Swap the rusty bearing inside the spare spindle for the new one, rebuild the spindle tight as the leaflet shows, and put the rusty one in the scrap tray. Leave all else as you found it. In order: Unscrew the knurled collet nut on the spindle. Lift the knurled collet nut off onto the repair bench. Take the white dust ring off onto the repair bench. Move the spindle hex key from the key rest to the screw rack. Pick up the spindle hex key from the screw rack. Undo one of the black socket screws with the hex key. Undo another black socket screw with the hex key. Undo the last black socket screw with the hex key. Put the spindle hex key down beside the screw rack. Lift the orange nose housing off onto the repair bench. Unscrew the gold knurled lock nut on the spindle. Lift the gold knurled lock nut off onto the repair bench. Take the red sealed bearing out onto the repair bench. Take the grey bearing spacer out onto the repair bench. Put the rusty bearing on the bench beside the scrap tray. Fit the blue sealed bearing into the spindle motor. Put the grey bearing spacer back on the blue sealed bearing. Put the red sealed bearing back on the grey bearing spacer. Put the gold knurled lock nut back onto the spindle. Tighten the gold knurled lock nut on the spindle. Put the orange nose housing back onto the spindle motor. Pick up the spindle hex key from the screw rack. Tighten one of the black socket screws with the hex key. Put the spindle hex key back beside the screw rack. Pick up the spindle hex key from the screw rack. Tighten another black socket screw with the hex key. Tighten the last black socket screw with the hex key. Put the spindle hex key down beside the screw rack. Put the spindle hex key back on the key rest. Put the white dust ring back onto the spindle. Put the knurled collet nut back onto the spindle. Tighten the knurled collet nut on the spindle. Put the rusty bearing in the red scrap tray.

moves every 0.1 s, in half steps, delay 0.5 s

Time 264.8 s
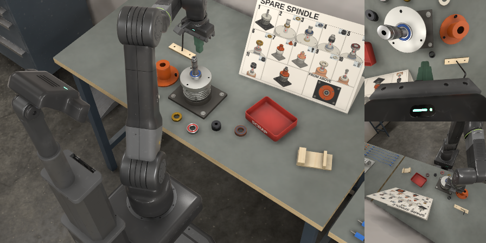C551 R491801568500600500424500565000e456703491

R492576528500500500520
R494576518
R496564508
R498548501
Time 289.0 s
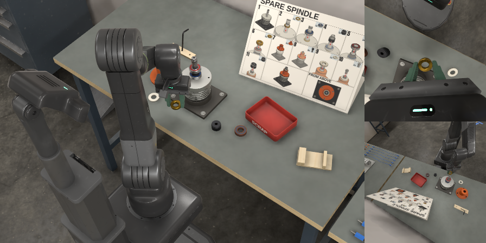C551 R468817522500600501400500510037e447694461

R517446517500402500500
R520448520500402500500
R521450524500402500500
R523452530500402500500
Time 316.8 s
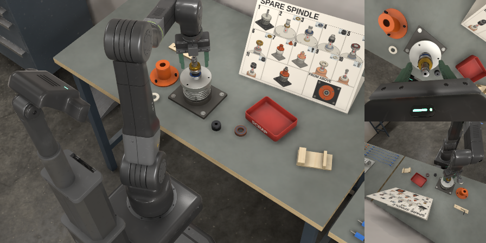C551 R486796545500600500600500502070e451696469

R449524545500416500500
R449532545500406500500
R454534544500402500500
R457536539501402502500
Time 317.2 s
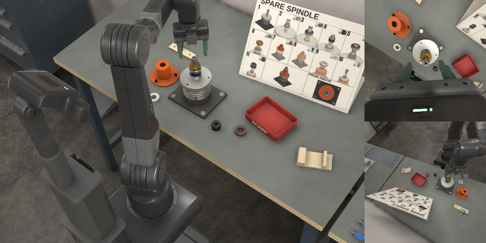C551 R486784545500600500600500505070e450695465

R460536536501404502500
R460538534500404500500
R462540535500404500500
R462544535500402503500
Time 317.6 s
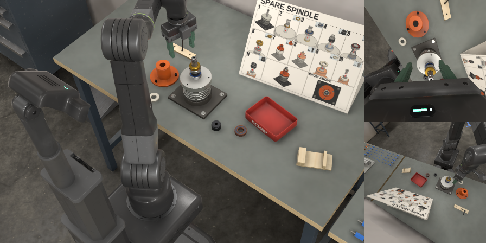C551 R475788555501600500578500562070e449697472

R463550534501402502500
R465558530500406500500
R469564526500412500500
R480560517501436502500
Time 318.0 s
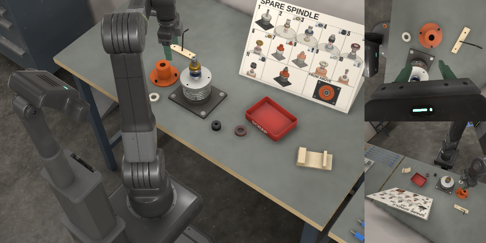C551 R466796564501600500517500598070e447699481

R492550506501466502500
R499528498500486500500
R500510497
hold
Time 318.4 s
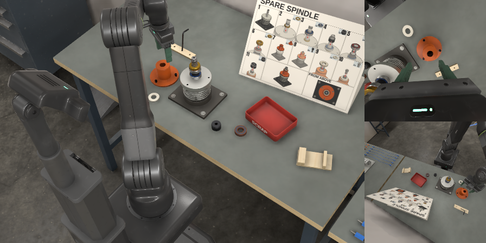C551 R458807571500600500448500585070e444703491

hold
hold
hold
R500496497
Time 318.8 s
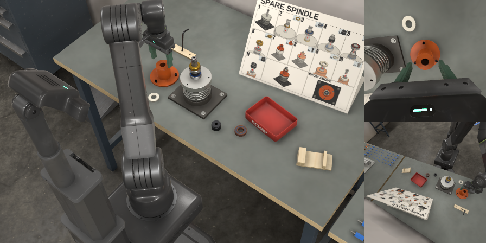C551 R455817574500600499424500565070e443707498

hold
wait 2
R502520496
R502540496503500500500
R503542497
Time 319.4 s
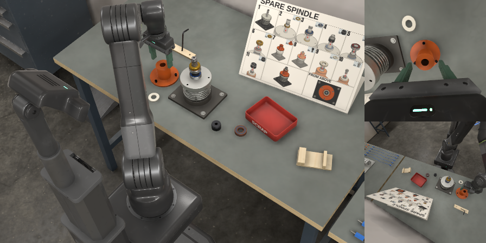C551 R455818574500600499424500565070e443707498

R502530496
R500516497
hold
hold
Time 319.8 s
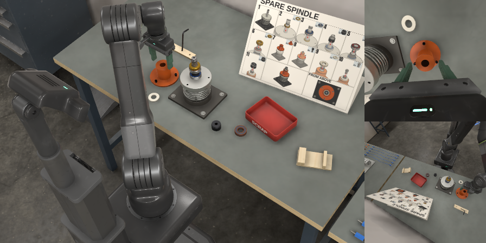C551 R455821573500600500424500565070e443707499

hold
R500498497500500500460
R500498497500500500460
R500498497500500500460
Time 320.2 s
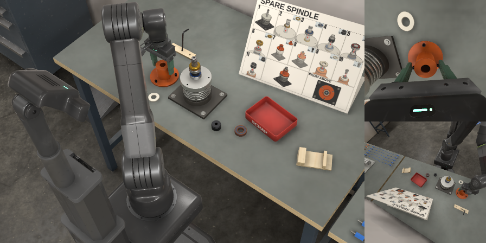C551 R455826574500600500424500565070e443709503

hold
R502498499500500500460
R502498499500500500490
R502498499500500500490
R500498497500500500490
R500484497
R502458496
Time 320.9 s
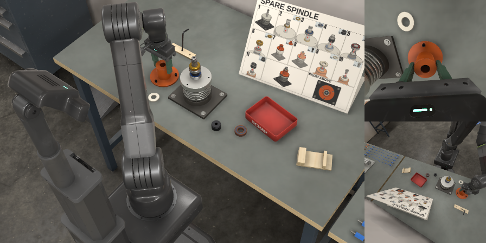C551 R455826573500600500424500565054e443709503

R502424493
R504396486
R509382477
R513378468
R520382462
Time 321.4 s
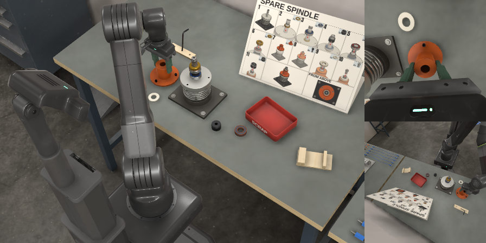C551 R455824574500600500424500565054e443709502

R529386457
R541396452
R551406449
R560418447
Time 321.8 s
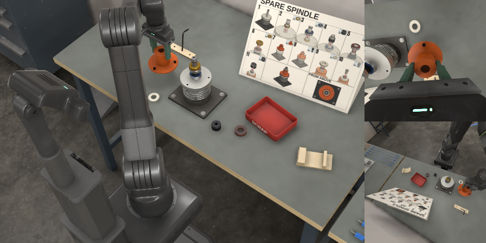C551 R457803570500600500424500565054e444703490

R567430446
R570450446
R568468450
R560492460
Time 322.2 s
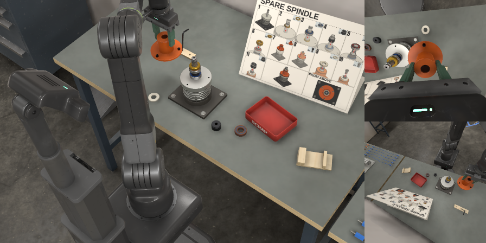C551 R462782562500600500424500564054e446697475

R547516468
R530534480
R515538490
R505530496
